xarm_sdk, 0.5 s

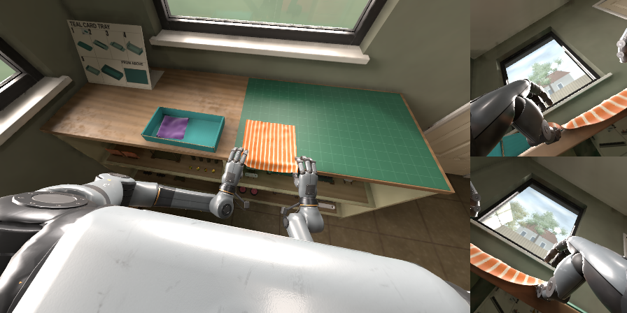R 452 -193 833, 91 18 -38, 39 1 92, 47, tips 17 15 123, 26 78 125, 6 79 124, -15 78 121. L 449 35 835, 91 -17 -37, -38 0 -93, 46, tips 16 -15 124, 26 -78 124, 6 -78 124, -15 -79 121. Base. Head 10 60. Camera 116 11 1422, 49 9 -87, 17 -98 0
right.set_servo_cartesian([452.1, -192.8, 832.6, 112.5, -3.6, 99.5])
right.set_gripper_position(416)
right.move_thumb(17.1, 14.9, 123.3)
right.move_index(26.4, 78.2, 124.9)
right.move_middle(5.6, 78.6, 124.5)
right.move_ring(-15.4, 78.3, 121.4)
left.set_servo_cartesian([448.5, 35.2, 834.6, -112.0, -3.4, -98.9])
left.set_gripper_position(410)
left.move_thumb(16.4, -15.4, 123.6)
left.move_index(26.4, -78.3, 124.4)
left.move_middle(5.6, -78.2, 124.2)
left.move_ring(-15.4, -78.6, 121.0)
base.move(0.0, 0.0, 0.0)
head.move(10.0, 60.1)

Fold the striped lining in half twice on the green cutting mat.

right.set_servo_cartesian([450.9, -191.8, 832.4, 112.5, -3.6, 99.5])
right.set_gripper_position(305)
right.move_thumb(17.1, 21.0, 123.4)
right.move_index(25.2, 69.8, 124.9)
right.move_middle(5.6, 71.1, 124.4)
right.move_ring(-14.2, 69.9, 121.4)
left.set_servo_cartesian([448.0, 34.1, 834.5, -112.0, -3.4, -98.9])
left.set_gripper_position(299)
left.move_thumb(16.5, -23.3, 123.6)
left.move_index(26.3, -71.7, 124.4)
left.move_middle(5.6, -72.4, 124.2)
left.move_ring(-15.2, -71.2, 121.1)
head.move(9.9, 60.0)
